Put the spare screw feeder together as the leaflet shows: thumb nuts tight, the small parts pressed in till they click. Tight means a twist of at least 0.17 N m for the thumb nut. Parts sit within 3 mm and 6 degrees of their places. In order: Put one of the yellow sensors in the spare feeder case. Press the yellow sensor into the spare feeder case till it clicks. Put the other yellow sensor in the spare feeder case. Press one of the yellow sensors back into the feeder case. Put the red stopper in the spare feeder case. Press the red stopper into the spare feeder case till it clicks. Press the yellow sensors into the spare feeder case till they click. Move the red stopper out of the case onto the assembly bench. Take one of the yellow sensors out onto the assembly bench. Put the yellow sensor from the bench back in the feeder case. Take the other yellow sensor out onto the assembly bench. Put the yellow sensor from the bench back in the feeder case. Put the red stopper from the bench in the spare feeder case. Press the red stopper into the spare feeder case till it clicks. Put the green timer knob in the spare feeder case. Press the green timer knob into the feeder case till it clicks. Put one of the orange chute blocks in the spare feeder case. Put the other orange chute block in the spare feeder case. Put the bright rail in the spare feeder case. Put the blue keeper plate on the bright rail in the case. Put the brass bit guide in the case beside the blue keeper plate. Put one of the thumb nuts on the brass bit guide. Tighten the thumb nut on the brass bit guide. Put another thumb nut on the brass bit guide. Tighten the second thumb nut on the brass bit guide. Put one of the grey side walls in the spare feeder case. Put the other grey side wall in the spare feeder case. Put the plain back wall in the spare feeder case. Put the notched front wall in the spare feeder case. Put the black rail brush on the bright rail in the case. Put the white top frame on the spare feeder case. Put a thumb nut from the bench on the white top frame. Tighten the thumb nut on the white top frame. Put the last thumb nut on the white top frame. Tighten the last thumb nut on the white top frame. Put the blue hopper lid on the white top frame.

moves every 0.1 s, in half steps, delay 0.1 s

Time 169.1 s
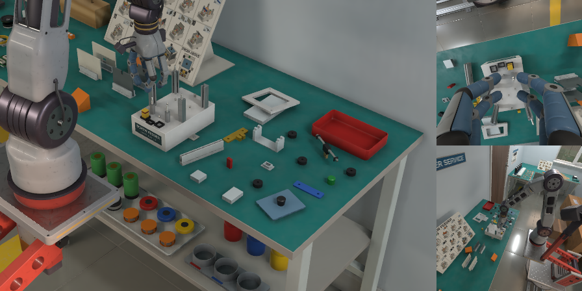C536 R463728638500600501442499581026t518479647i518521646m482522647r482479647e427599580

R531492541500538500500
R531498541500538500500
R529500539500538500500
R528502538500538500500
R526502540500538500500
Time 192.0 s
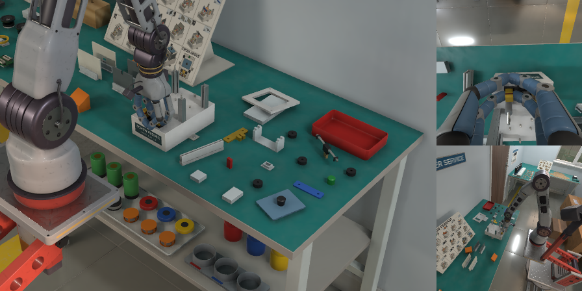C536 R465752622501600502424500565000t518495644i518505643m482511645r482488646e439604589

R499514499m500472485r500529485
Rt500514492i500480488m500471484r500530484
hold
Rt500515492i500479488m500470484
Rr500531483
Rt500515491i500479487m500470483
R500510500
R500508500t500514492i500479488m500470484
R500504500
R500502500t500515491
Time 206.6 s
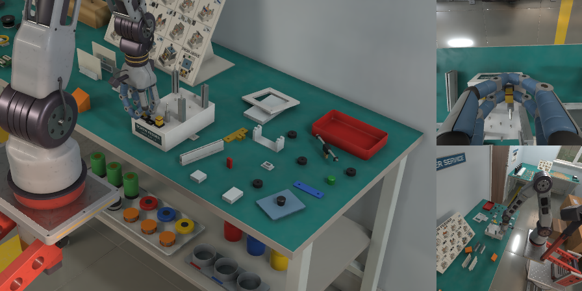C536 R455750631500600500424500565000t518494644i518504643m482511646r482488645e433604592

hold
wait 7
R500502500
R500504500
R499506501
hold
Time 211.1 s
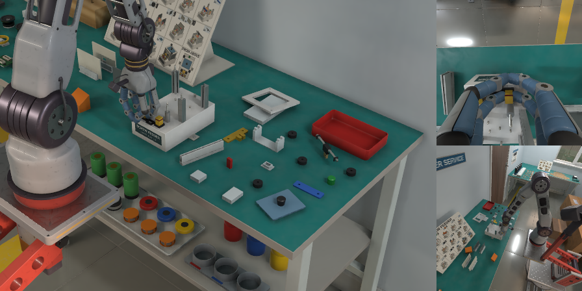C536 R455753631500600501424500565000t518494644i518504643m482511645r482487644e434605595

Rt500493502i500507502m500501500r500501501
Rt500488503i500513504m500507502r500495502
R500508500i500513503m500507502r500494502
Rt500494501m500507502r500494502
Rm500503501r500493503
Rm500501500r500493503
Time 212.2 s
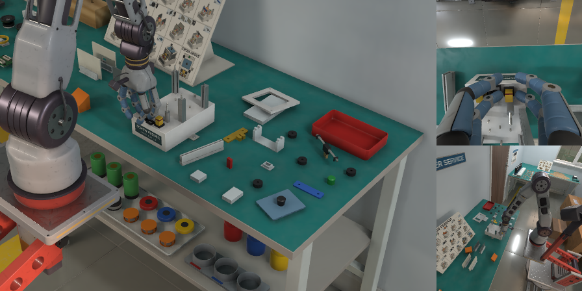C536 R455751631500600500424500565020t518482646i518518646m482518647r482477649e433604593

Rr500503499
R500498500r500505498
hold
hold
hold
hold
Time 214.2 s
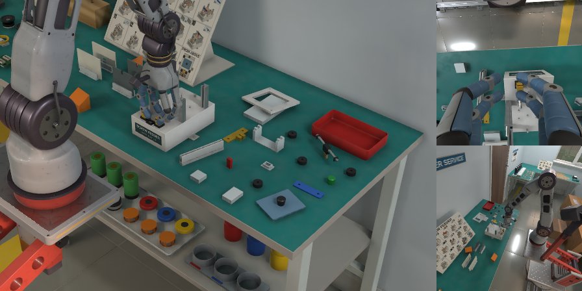C536 R472743615497600498426499567025t518479647i518520646m482520647r482480647e438601580

R577510459495506503500
R580516464495506503500
R582516468495506503500
R583520472495506503500
R582522474495506503500
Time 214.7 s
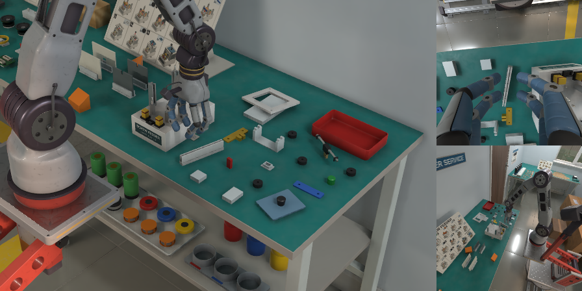C536 R491746605493600494430499571025t518479647i518521646m482521647r482479647e452606580

R581524475495506503500
R577526477495508503500
R558534482
R538540488497502500500
R518536495
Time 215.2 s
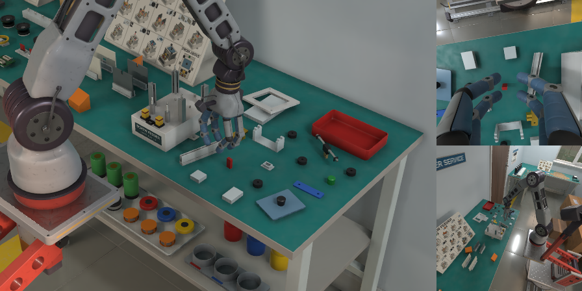C536 R509753599489599491433499575025t518479647i518521646m482521647r482479647e467614581

R510526498
R504514501
hold
hold
hold
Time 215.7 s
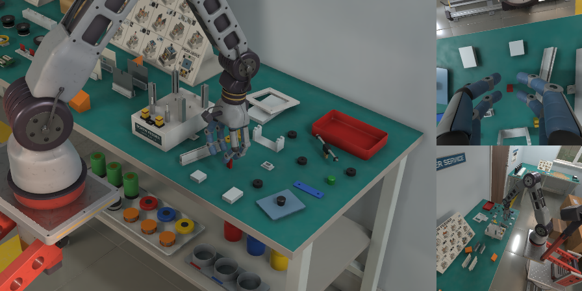C536 R511757599490599491433500574025t518479647i518521646m482521647r482479647e470617582

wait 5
R500502500
R500504500
R500508500
R500512500
R500518500
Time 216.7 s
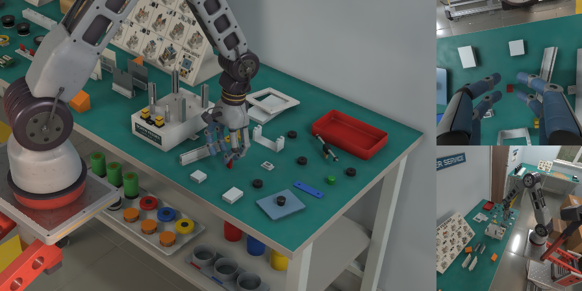C536 R511759599490599491433500574025t518479647i518521646m482521647r482479647e471617583

R499520501
R499520501
R499516501
R500512500
hold
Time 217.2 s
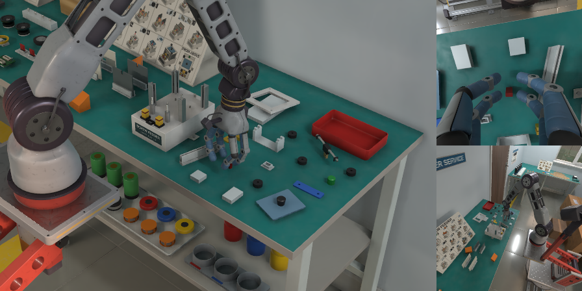C536 R511763599490599491433500574025t518479647i518521646m482521647r482479647e473620584

hold
hold
R500500500499500501500
hold
hold
hold
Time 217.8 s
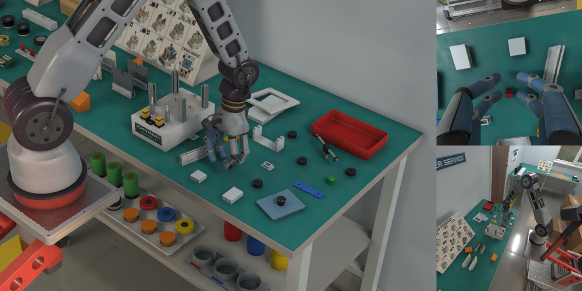C536 R511763599489599490433500574025t518479647i518521646m482521647r482479647e474620584

hold
R500502500t500501500i500499500m500498500r500502500
R500504500t500503499i500496499m500495498r500505498
Rt500506498i500491497m500490497r500510497
Rt500502500i500498500m500498500r500503500
Ri500499500m500499500r500501500
Rt500503499i500496499m500496499r500504499
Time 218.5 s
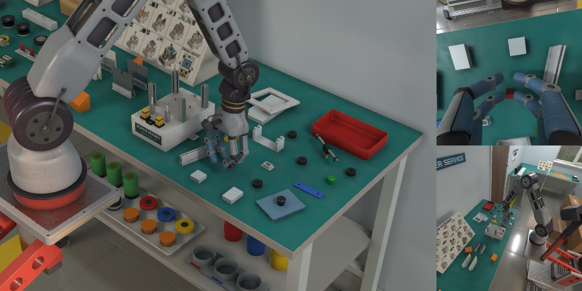C536 R511764599489599490433500574017t518483646i518516646m482516646r482485646e474620584

Rt500507498i500490497m500490497r500510497
Rt500500501i500502501m500502501r500499501
Rt500500502i500502503m500504502r500496502
Rt500501502i500501503
Rt500504501i500497501
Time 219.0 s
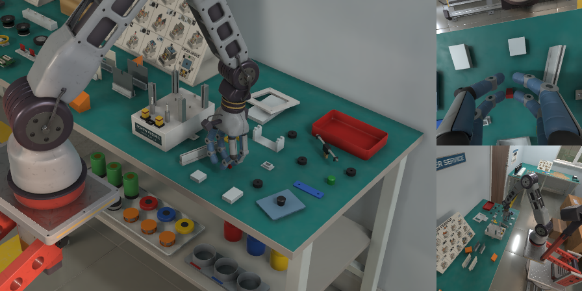C536 R511764599489599490433500574012t518486647i518514647m482516647r482484647e474620584

Rt500502499i500497499m500496499r500504499
Rt500505498i500492497m500489497r500511497
Rt500502500i500499500m500497500r500503500
Rt500499500
Rt500501499i500497499m500495498r500505498
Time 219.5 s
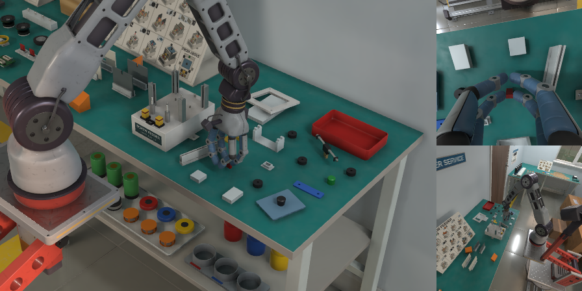C536 R511764599489599490433500574003t518490646i518509646m482514647r482486647e474620584

Rt500505497i500491496m500490495r500511495
Rt500506497m500489495r500511495
Rm500490496
Rt500504499
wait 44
R499492499
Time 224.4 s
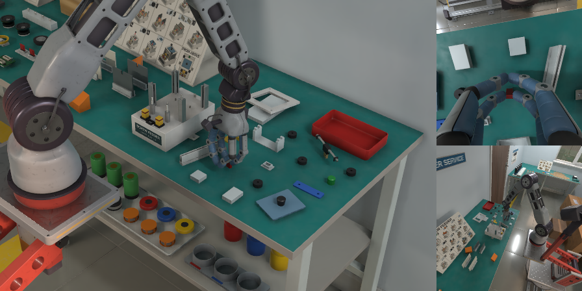C536 R511764599489599490433500574000t518493645i518505644m482513646r482487646e474620584

R499482499
R497464497
R494452498
R486440498
R475440504503498500500
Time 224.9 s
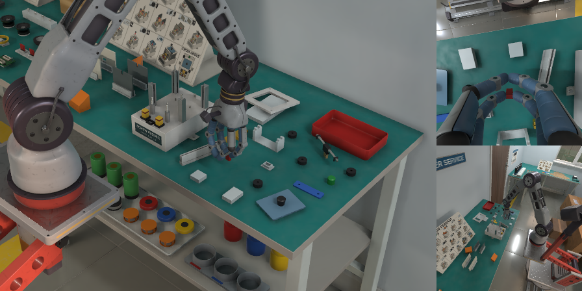C536 R509755598489599490433500574000t518493645i518505644m482513646r482487646e467615581

R455450511504498498500
R437466517504496496500
R426476520504496496500
R423476520504496496500
R423474520504496498500
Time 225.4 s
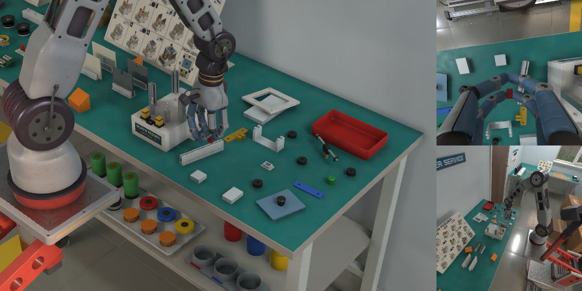C536 R495745603493600493431500572000t518493645i518505644m482513646r482487646e452606579

R423474520504494498500
R426476523505494497500
R428478527504496496500
R430484537501494496500
R433490545500492494500
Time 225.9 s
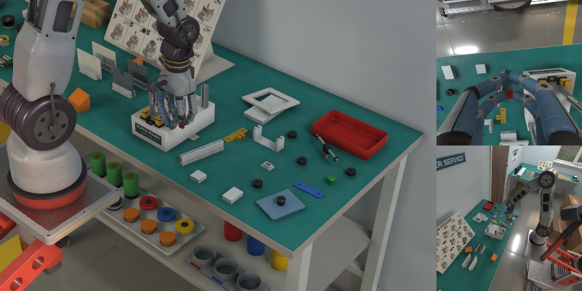C536 R476740610497600496428501569000t518493645i518505644m482513646r482487646e436600577

R435496552500490494500
R438498552500492494500
R439504550498492496500
R443510546498492496500
R458526532
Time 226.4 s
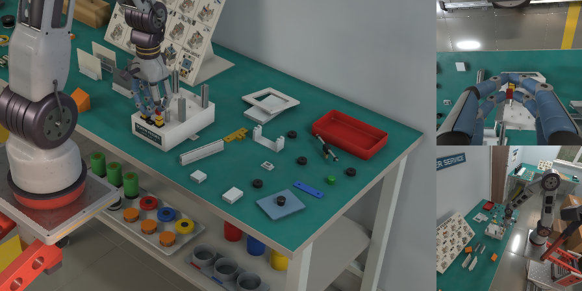C536 R461740622503600494423506564000t518493645i518505644m482513646r482487646e429600581

R474538517
R490538505
R497526503
R500512500
R500504500
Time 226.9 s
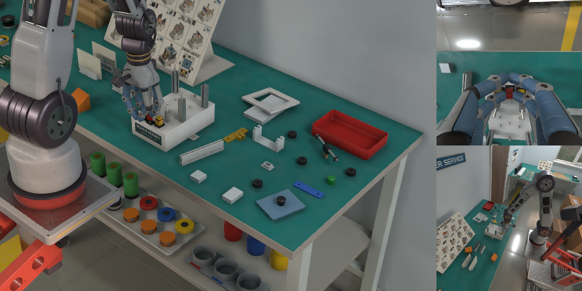C536 R458747625503600494423506563000t518493645i518505644m482513646r482487646e432602589

hold
hold
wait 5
R500502500504500504500
R503504500510500506500
R504504498
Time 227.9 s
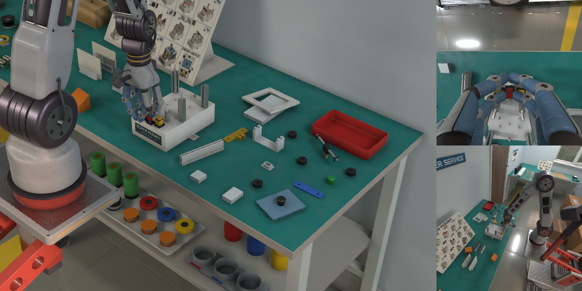C536 R458747625501600496422504563000t518493645i518505644m482513646r482487646e432602588

R503504500
hold
hold
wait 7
R500502500
R500504500
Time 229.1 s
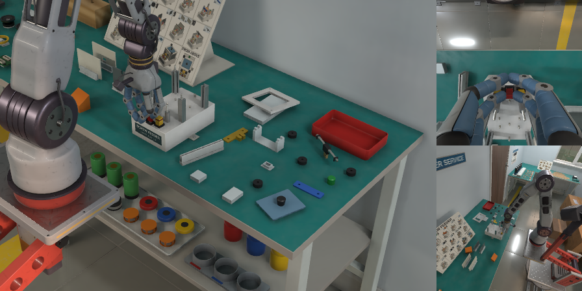C536 R458748625500600499422501563000t518493645i518505644m482513646r482487646e433602588

R500504500
R500504500
hold
R499502499
hold
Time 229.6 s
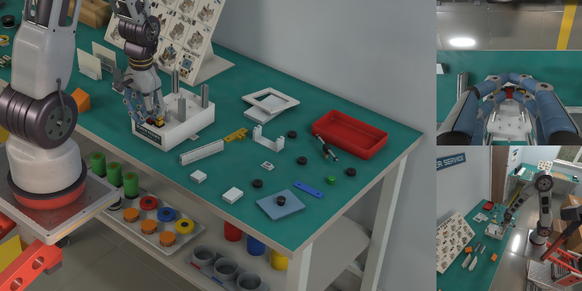C536 R458749624500600499422501563000t518493645i518505644m482513646r482487646e433603588

hold
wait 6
Rt500502499i500496498m500491497r500509497
Rt500498500i500501500m500496499r500505499
Rt500493501i500508501m500501500r500499500
Rt500492501i500510502m500503500r500497500
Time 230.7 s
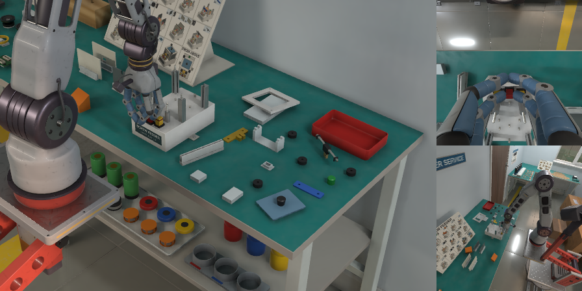C536 R458749624500600499422501563001t518490645i518507645m482514646r482487646e433603588

Rt500494501i500509502m500503500r500497500
Rt500497501m500502501r500497501
Rr500497501
Rm500501501r500496501
Rr500499500
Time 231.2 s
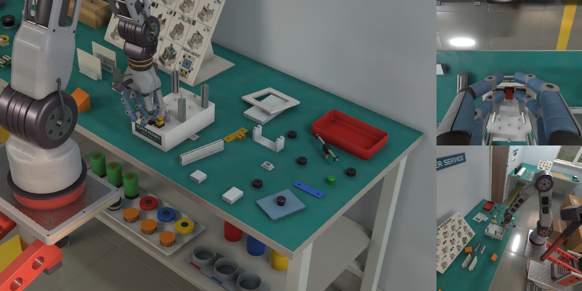C536 R458749624500600499422501563016t518484647i518516646m482516647r482484647e433603588

hold
hold
R501498501
R501494501
R501490501
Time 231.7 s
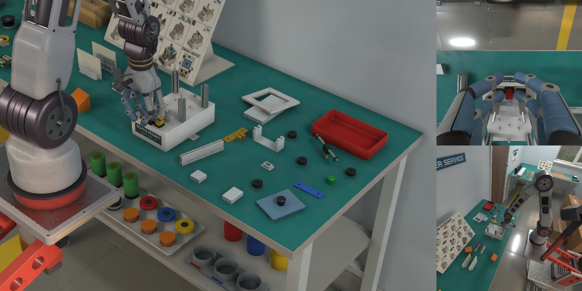C536 R458749625500600499422501563016t518484647i518516646m482517647r482484646e433602588

R501486501
R503486503m500499500
R503486503
R503492503
hold
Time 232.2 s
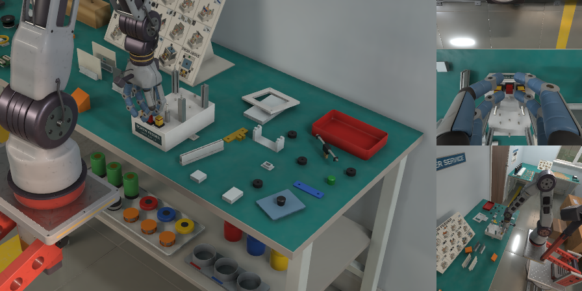C536 R459745625500600499422501563016t518484647i518516646m482516647r482484646e432601586

hold
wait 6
R497498500501504501500t500502500i500499500m500498500r500501500
R496496499501506501500t500505500i500495500m500494500r500505500
Rt500505500
Rt500505500i500495500m500494500r500505500
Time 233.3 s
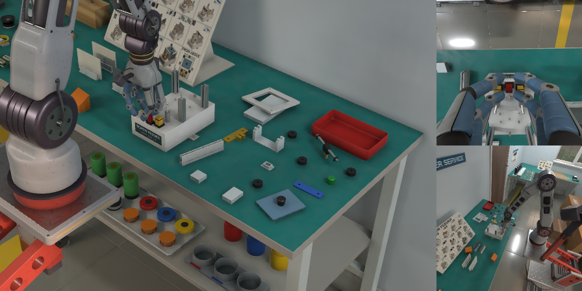C536 R458745625500600500424500565011t518487647i518513647m482513647r482486647e431601585

Rt500505500i500495500m500494499r500505500
Rt500505500i500495500m500494499r500505500
Rt500505500i500495500r500505500
Ri500496500m500497500r500505500
Rt500508496i500488495m500488495r500512495
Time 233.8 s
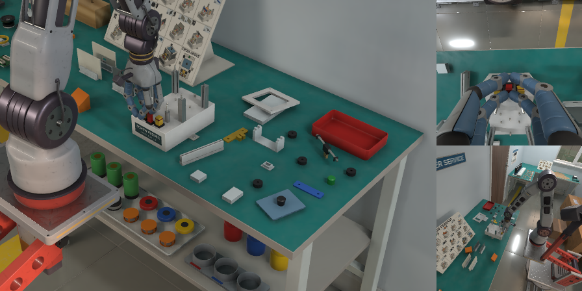C536 R458745625500600500424500565000t518494647i518508647m482506647r482492647e431601585

Rt500520489i500472484m500472484r500528484
Rt500530480i500460469m500460469r500540469
Rt500531478i500457465m500458465r500542466
Rr500542466
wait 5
R501502501501502499500
R501506501
R501508501
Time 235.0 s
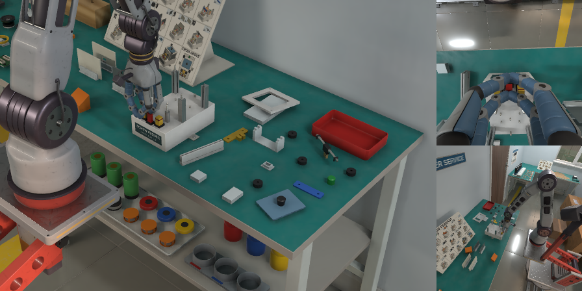C536 R459745625500600500425500566000t518497646i518506646m482503646r482494646e432601585

R501508501
R500508500
R500508500
R500508500
R499510499
R499512499r500541467
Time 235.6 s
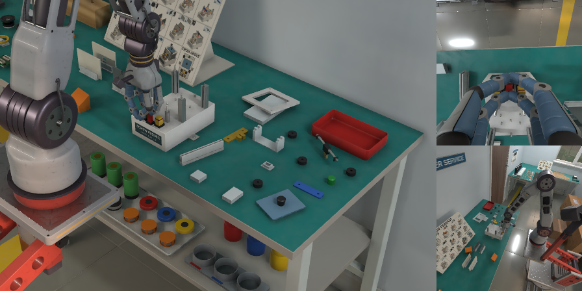C536 R459747625501600500425500566000t518497646i518506646m482504646r482495646e432602586

hold
hold
R500508500m500459467
R500504500
R499496501
R497490503
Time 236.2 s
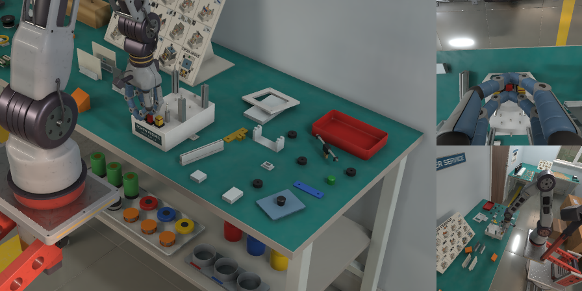C536 R459746625501600500425500566000t518497646i518506646m482504646r482495646e432602586

R492488509
R490492515
R486496522
R484500524
R487508521
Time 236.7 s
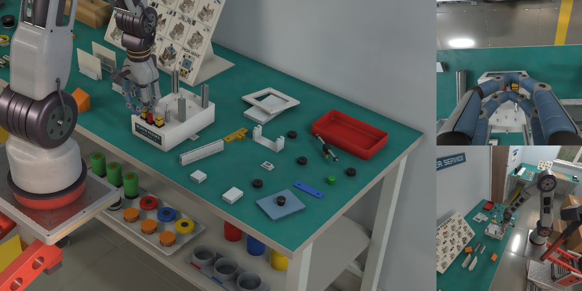C536 R456745629500600500425500566000t518497646i518506646m482504646r482495646e430601587

R492514515
R496520507
R499520501
R501518499
R501518499
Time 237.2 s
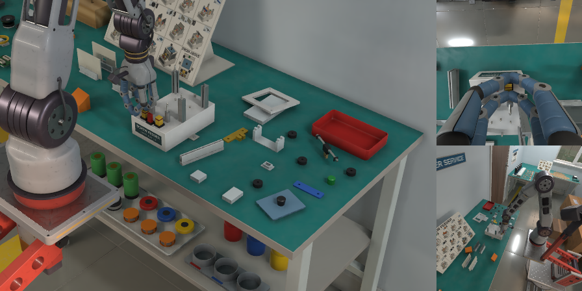C536 R455747631501600501425500566000t518497646i518506646m482504645r482495645e431603590

Rr500541468
hold
hold
R501518499499500501500
R501520499
R501524499
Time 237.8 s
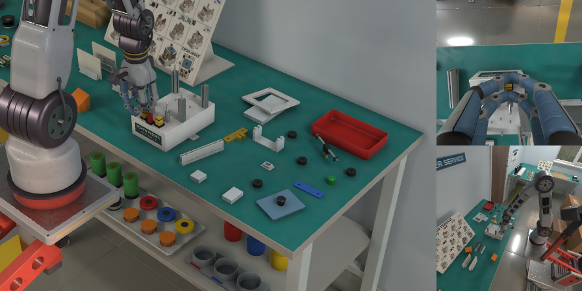C536 R455748631501600502425500566000t518497646i518506646m482504645r482495645e431603590

R501526499
R501530499
R501532499
R501536499
R501538499m500459469r500540470
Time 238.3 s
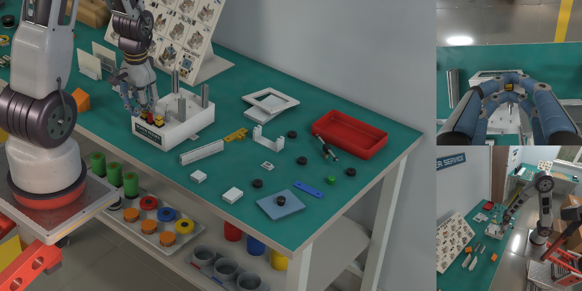C536 R455748631502600502425500566000t518497646i518506646m482504644r482495644e431603590

hold
Rm500459470r500540471
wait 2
R501534499
R501530499
R501522499
R501512499
R501498499
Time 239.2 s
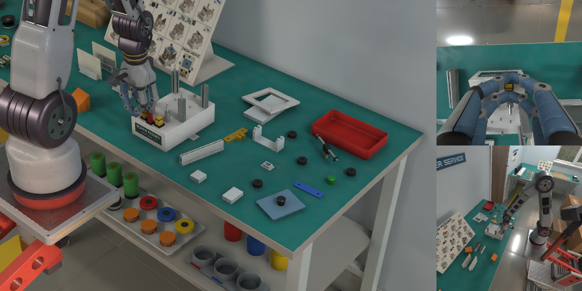C536 R455748631502600502425500566000t518497646i518506646m482504644r482495644e431603590

R503488497
R508484494m500459468r500541469
R518486492
R525492490
R528498490
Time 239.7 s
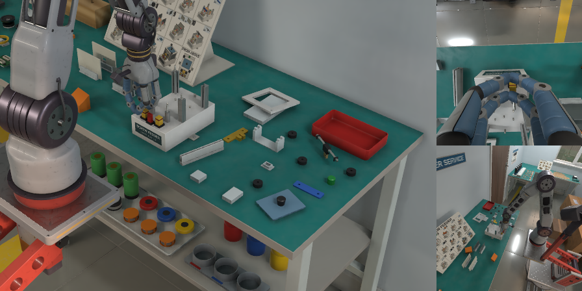C536 R458745630500600501425500566000t518497646i518506646m482503645r482494645e431602587

R524508492
R515518495
R507526498
R503530500
R500532500
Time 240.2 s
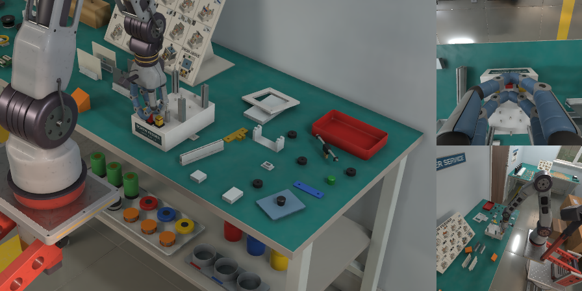C536 R462750628500600500425500566000t518497646i518506646m482503645r482494645e436604591

R500526500
R499520499
R499520499
R497520497
hold
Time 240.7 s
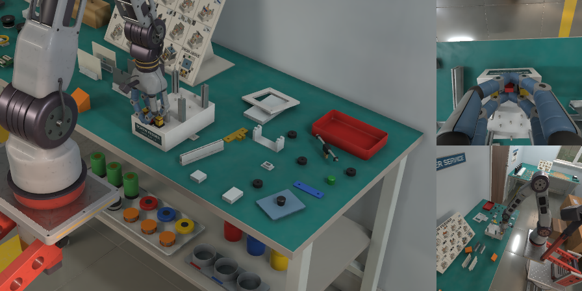C536 R462753629501600501425500566000t518497646i518506646m482503645r482494645e437605593

hold
hold
R495506493
R495508493500502500500
R495510493
R494512495
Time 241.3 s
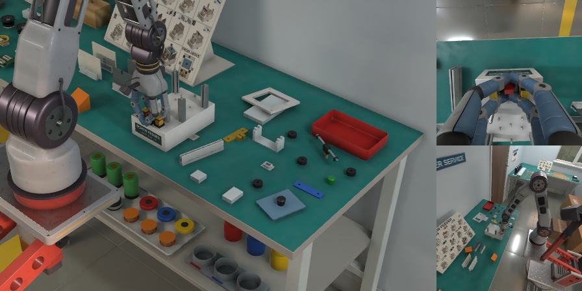C536 R462754629501600501425500566000t518497646i518506646m482503645r482494645e438606594

R494514495
R495516493
R495520493
R495522493
R495522493
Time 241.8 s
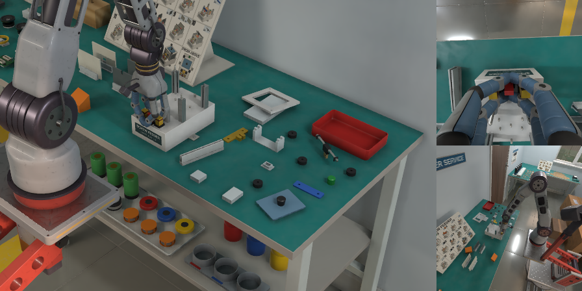C536 R462754629502600502425500566000t518497646i518506646m482503645r482494645e438606595

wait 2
R495520493
R495516493
R495508493
R494500492t500527481i500460469m500462471r500539472
R495490490t500527482i500461470m500463472r500538473
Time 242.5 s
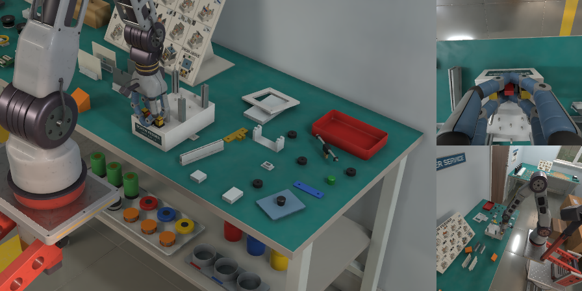C536 R462754629502600502425500566000t518497646i518506646m482503645r482494645e438606594

R494482489497500503500t500528481i500460469m500461471r500539471
R494474489t500520488i500469479m500471481r500531481
R493474493499498501500t500507496i500486493m500488494r500514494
R491474492t500494501i500503500m500506501r500497501
R491478492497496500500t500496501i500502500m500504501r500499501
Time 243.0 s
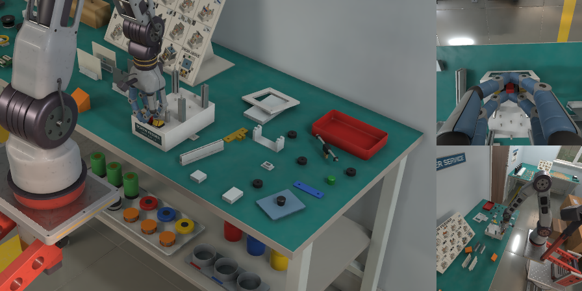C536 R460749627500600500424500565000t518494646i518506646m482505646r482493646e434603589

R494478492t500495500i500505500m500506500r500495500
R494482492499496501500t500498500i500502500m500502500r500498500
R495484493t500495500i500505500m500505500r500495500
Rt500493500i500507500m500507500r500493500
R499496499t500491500i500510500m500510500r500490500
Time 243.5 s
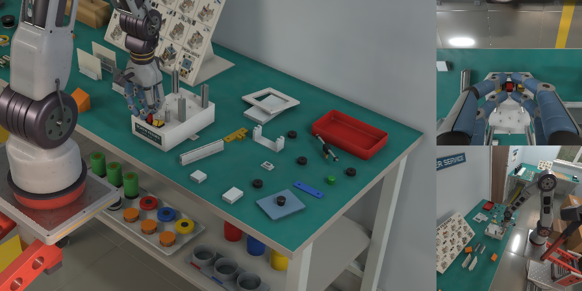C536 R459744625500600500422500563010t518487647i518512646m482512646r482488646e431601585

Rt500490500i500511500m500511500r500489500
hold
Rr500496500
hold
hold
hold
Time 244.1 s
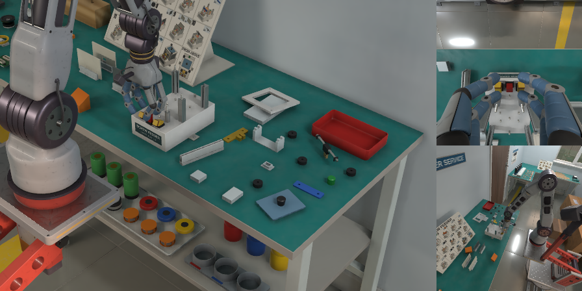C536 R459744625500600499423500563030t518477647i518523646m482523646r482477646e431601584

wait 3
R501504501500502500500t500503500i500497500m500498500r500503500
R502508504500506500500t500504499i500494499m500495499r500506499
R500512503t500514495i500480493m500480493r500520493
R499512501t500502500i500499500m500499500r500501500
R500514500i500502501m500502501r500498501
R500512500t500506498i500490497m500491497r500510497
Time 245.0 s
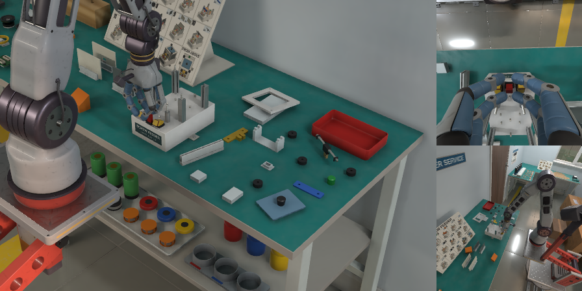C536 R459746625500600499424500565012t518485645i518513644m482514644r482487644e433602587

R500510500t500499501i500502502m500502502r500497502
R500508500t500504499i500494499m500494499r500506499
R500508500t500495502i500508503m500507503r500492503
Rm500507502r500492502
Rm500508503r500491503
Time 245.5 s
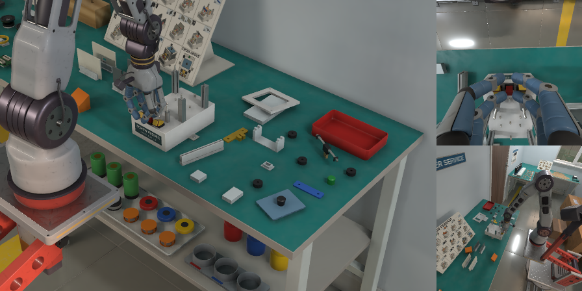C536 R459748625500600500424500565012t518485645i518513646m482514645r482486646e434603588

Rm500503501r500497501
Rm500499500
hold
hold
Rr500499500
hold
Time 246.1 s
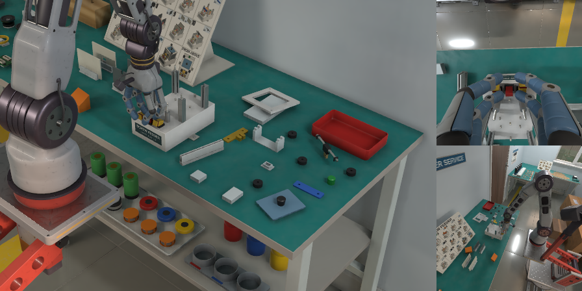C536 R459749625500600499424500565018t518483646i518517646m482518647r482482647e434603589

hold
hold
Ri500499500m500498499r500500501
R500500497t500501500i500497499m500496499r500503499
R500502497t500508497i500487495m500487495r500513495
R501504499t500515494i500478490m500477490r500523490
